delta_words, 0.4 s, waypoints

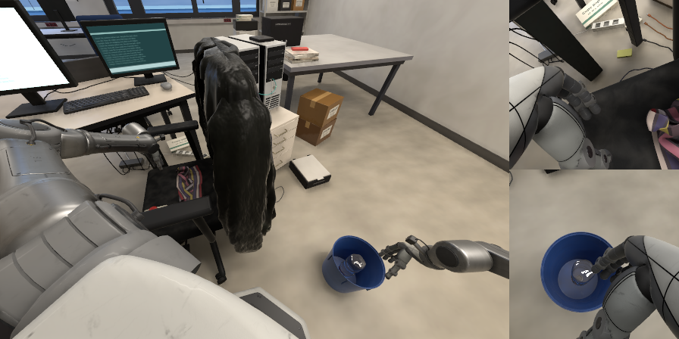R 489 701 187, -46 86 -23, 53 47 71, 91, tips 10 -3 134, 25 105 136, 7 105 136, -11 105 132. L -495 628 637, 17 96 -24, 52 -29 -80, 51, tips 13 -17 134, 24 -83 135, 6 -84 135, -11 -86 131. Camera 1179, 0 72 70, 100 0 0

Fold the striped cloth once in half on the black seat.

R right 0 open 1t500500500i500500500m500500500r500500500 L right 41 near 20 tipaway 12 cw 6 tipleft 6 close 1t500498500i500500500m500501500r500501500
